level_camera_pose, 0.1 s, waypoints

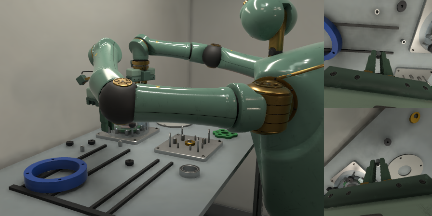R -85 280 1327, -1 100 0, 79 0 61, 12. L -159 282 938, -1 100 0, 61 0 80, 12. Base. Camera 1195, 0 24 97, 100 0 0
R479570582499600500579500561012 L460571484499600500561500580012 B500500500

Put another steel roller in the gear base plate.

R498569573500600500579500561000 L479569488500600499561501579000
